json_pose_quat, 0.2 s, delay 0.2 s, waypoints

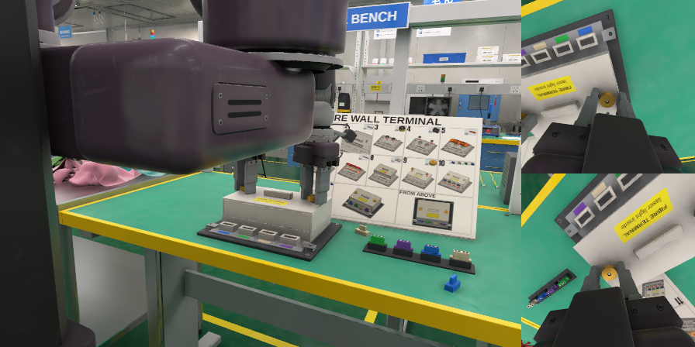R 488 -91 92, 0 0 -100, 44 90 0, 35. L 491 87 89, -1 1 -100, 44 90 0, 35. Base. Camera -259 -345 308, 87 45 -21, 46 -89 2
{"right": {"position": [0.488, -0.091, 0.092], "rotation": [0.001, 0.229, 0.974, -0.001], "gripper": 0.035}, "left": {"position": [0.491, 0.087, 0.089], "rotation": [0.005, -0.228, -0.974, -0.003], "gripper": 0.035}, "base": [0.000, 0.000, 0.000]}

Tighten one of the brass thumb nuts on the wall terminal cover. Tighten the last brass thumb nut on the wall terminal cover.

{"right": {"position": [0.488, -0.090, 0.093], "rotation": [-0.001, 0.232, 0.973, 0.000], "gripper": 0.027}, "left": {"gripper": 0.027}, "base": [-0.001, -0.001, 0.000]}
